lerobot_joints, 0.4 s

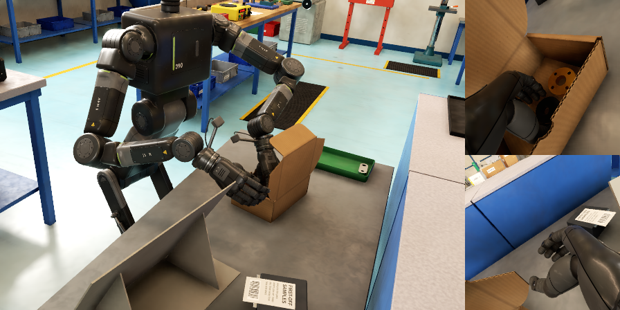R joints 9 33 -11 109 30 -43 77, 536 -219 185, 47 72 -51, 84 -55 0, 42, tips 15 18 124, 21 75 125, 4 75 125, -13 75 122, -28 78 109. L joints 66 24 -105 97 25 -50 71, 435 -2 20, 2 -1 -100, -86 51 -2, 54, tips 15 -12 125, 21 -81 126, 4 -81 126, -13 -82 121, -28 -84 109. Torso joints 378. Base. Camera 1011 -1076 776, -49 74 -46, 81 59 8
{"right_j1.pos": 9.3, "right_j2.pos": 33.0, "right_j3.pos": -10.9, "right_j4.pos": 109.1, "right_j5.pos": 30.1, "right_j6.pos": -43.0, "right_j7.pos": 77.0, "right_grip.pos": 44, "right_thumb_x.pos": 14.9, "right_thumb_y.pos": 18.5, "right_thumb_z.pos": 124.2, "right_index_x.pos": 20.8, "right_index_y.pos": 75.1, "right_index_z.pos": 125.3, "right_middle_x.pos": 4.3, "right_middle_y.pos": 75.4, "right_middle_z.pos": 124.8, "right_ring_x.pos": -12.6, "right_ring_y.pos": 75.5, "right_ring_z.pos": 121.8, "right_little_x.pos": -28.0, "right_little_y.pos": 78.1, "right_little_z.pos": 109.3, "left_j1.pos": 65.9, "left_j2.pos": 24.5, "left_j3.pos": -105.2, "left_j4.pos": 97.4, "left_j5.pos": 24.7, "left_j6.pos": -49.5, "left_j7.pos": 70.7, "left_grip.pos": 56, "left_thumb_x.pos": 14.9, "left_thumb_y.pos": -12.4, "left_thumb_z.pos": 124.6, "left_index_x.pos": 21.0, "left_index_y.pos": -81.4, "left_index_z.pos": 125.6, "left_middle_x.pos": 3.7, "left_middle_y.pos": -81.5, "left_middle_z.pos": 125.7, "left_ring_x.pos": -12.5, "left_ring_y.pos": -81.8, "left_ring_z.pos": 121.5, "left_little_x.pos": -28.0, "left_little_y.pos": -83.6, "left_little_z.pos": 109.3, "t1.pos": 377.6, "forward.pos": 0.0, "left.pos": 0.0, "turn_left.pos": 0.0}

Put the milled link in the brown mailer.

{"right_j1.pos": 9.4, "right_j2.pos": 33.0, "right_j3.pos": -10.9, "right_j4.pos": 109.3, "right_j5.pos": 30.1, "right_j6.pos": -43.2, "right_j7.pos": 77.0, "right_grip.pos": 44, "right_thumb_x.pos": 14.6, "right_thumb_y.pos": 18.6, "right_thumb_z.pos": 124.2, "right_index_x.pos": 20.8, "right_index_y.pos": 75.7, "right_index_z.pos": 125.2, "right_middle_x.pos": 4.3, "right_middle_y.pos": 75.5, "right_middle_z.pos": 124.8, "right_ring_x.pos": -12.6, "right_ring_y.pos": 75.5, "right_ring_z.pos": 121.8, "right_little_x.pos": -28.0, "right_little_y.pos": 78.3, "right_little_z.pos": 109.3, "left_j1.pos": 69.7, "left_j2.pos": 29.1, "left_j3.pos": -102.9, "left_j4.pos": 106.5, "left_j5.pos": 26.4, "left_j6.pos": -58.2, "left_j7.pos": 73.9, "left_grip.pos": 45, "left_thumb_x.pos": 14.9, "left_thumb_y.pos": -20.4, "left_thumb_z.pos": 123.6, "left_index_x.pos": 21.0, "left_index_y.pos": -77.4, "left_index_z.pos": 124.6, "left_middle_x.pos": 3.7, "left_middle_y.pos": -78.5, "left_middle_z.pos": 124.7, "left_ring_x.pos": -12.5, "left_ring_y.pos": -76.8, "left_ring_z.pos": 121.5, "left_little_x.pos": -28.0, "left_little_y.pos": -78.6, "left_little_z.pos": 109.3, "t1.pos": 376.7, "forward.pos": 0.1, "left.pos": 0.0, "turn_left.pos": 0.0}
